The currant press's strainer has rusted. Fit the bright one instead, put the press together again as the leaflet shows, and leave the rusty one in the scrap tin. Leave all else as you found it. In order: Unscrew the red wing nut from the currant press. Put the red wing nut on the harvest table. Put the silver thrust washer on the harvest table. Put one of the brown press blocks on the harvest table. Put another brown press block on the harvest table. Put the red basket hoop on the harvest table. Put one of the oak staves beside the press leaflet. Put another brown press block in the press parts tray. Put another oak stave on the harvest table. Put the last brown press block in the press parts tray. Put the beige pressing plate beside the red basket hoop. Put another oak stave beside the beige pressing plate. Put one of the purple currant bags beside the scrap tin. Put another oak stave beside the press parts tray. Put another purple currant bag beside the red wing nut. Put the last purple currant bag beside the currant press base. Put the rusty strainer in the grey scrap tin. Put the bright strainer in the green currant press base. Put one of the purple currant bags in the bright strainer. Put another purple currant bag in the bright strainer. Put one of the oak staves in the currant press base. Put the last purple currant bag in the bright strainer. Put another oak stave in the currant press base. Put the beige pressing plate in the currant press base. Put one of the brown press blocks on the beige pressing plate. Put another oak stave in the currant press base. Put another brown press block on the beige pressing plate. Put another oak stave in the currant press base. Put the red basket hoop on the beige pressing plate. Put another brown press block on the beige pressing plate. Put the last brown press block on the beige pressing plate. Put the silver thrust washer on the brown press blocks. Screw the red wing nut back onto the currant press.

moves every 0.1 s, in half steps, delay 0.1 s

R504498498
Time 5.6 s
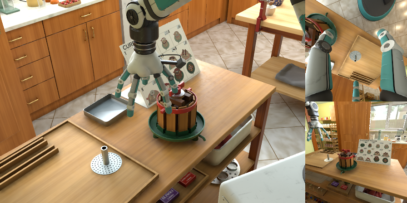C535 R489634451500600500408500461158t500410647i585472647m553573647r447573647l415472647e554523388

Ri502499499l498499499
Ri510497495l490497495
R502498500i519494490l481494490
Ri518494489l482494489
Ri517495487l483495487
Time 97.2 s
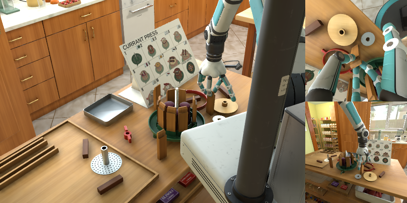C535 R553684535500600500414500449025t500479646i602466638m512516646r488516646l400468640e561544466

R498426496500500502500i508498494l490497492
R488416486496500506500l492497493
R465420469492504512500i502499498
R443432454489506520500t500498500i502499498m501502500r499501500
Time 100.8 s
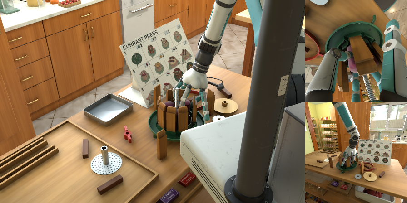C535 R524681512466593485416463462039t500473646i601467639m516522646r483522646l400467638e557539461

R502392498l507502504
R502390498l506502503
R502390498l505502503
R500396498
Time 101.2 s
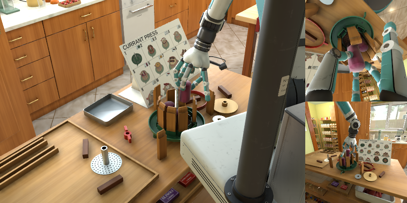C535 R525660512466593485415463462038t500473646i600468640m516522646r484522646l407469643e559529451

R494406498498504500500
R482424499498512500500
R460452495500530502500
R438478490500546502500
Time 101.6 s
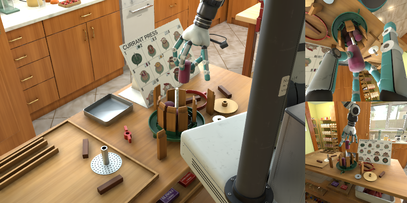C535 R521639512465593487413463468038t500473646i600468640m516522646r484522646l410471645e560521437

R424500488500556500500
R418512489500560500500
R416522487500562500500
R418528487500562502500
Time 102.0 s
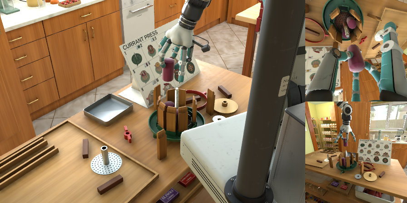C535 R506639510463593501407463502038t500473646i600468640m516522646r484522646l410471645e557519433

R422530488500558502500
R428532490500552500500
R438532492502546502500
R446532492502542502500
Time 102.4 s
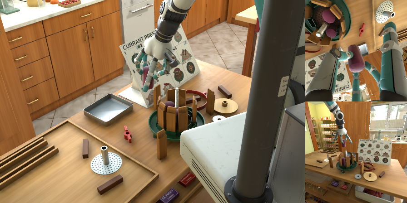C535 R488646508467593516417463542038t500473646i600468640m516522646r484522646l410471645e548521432

R452530491500538500500
R454530493500536500500
R456532493500534502500
R456534493500532502500
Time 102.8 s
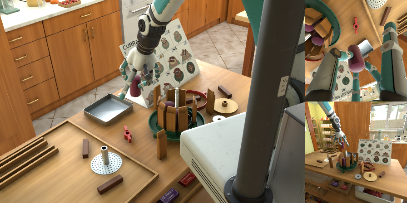C535 R476654507474593526433463564038t500473646i600468640m516522646r484522646l410471645e539525434

R458536493500532502500
R458538493500534500500
R456540493500534500500
R456546493502534502500
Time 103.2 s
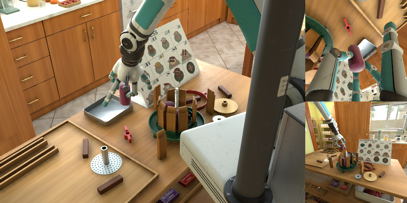C535 R466663506481593531451463579038t500473646i600468640m516522646r484522646l410471645e529531437

R454558495502534502500
R456568495500534500500
R466574495500526500500
R480572495500518502500
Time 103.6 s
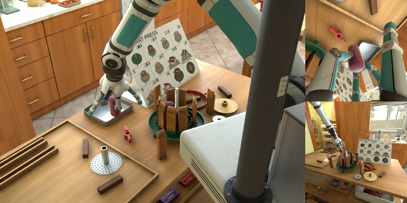C535 R456676505490593536473463589038t500473646i600468640m516522646r484522646l410471645e516542440

R492568496500510502500
R500562498
R502552498
R502538500t500509496m495495497r505495497l501500500
